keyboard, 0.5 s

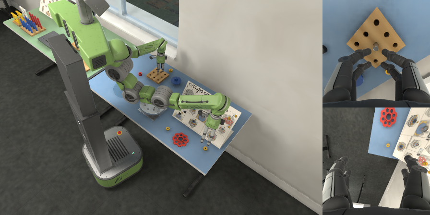R 309 1117 733, 0 100 0, 43 0 90, 126, tips 18 -74 147, 18 74 147, -18 74 147, -18 -74 147. L 42 1378 1517, -1 100 -1, -8 1 100, 23, tips 18 20 147, 18 -19 147, -18 -19 147, -18 19 147. Base. Camera 1462, 3 78 63, 100 -4 0

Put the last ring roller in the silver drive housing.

L> a1 f14 s1
